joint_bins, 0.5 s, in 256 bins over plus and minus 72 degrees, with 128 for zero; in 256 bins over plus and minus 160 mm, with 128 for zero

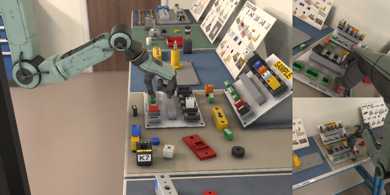R joints 3 -4 122 13 -81 -4, 523 52 74, -1 16 -99, 99 10 0, 23, tips 19 27 148, 20 84 150, 8 53 79, -13 50 71. Torso joints 730. Base. Camera 604 -1085 595, -11 90 -42, 99 11 -3

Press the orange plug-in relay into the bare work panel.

101 154 100 107 132 144 51 128 129 128 128 128 128 128 127 132 128 127 132 128 128 128 128
